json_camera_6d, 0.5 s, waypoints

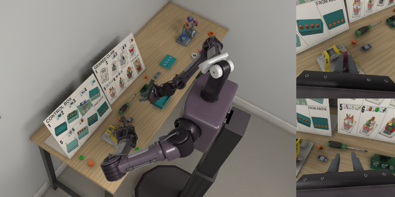R -40 -6 1962, -77 23 59, 24 -75 61, 32. L -165 178 1846, -34 -11 93, 92 -22 31, 11. Base. Camera 1674, 13 -60 -79
{"right": {"position": [-0.040, -0.006, 1.962], "rotation": [-0.586, -0.615, -0.528, 0.240, -0.754, 0.611], "gripper": 0.032}, "left": {"position": [-0.165, 0.178, 1.846], "rotation": [-0.166, -0.970, -0.177, 0.925, -0.215, 0.314], "gripper": 0.011}, "base": [0.000, 0.000, 0.000]}

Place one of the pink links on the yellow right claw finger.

{"right": {"position": [-0.040, -0.006, 1.963], "rotation": [-0.586, -0.615, -0.528, 0.240, -0.754, 0.611], "gripper": 0.032}, "left": {"position": [-0.166, 0.182, 1.852], "rotation": [-0.166, -0.970, -0.176, 0.925, -0.215, 0.314], "gripper": 0.000}, "base": [0.000, 0.000, 0.000]}
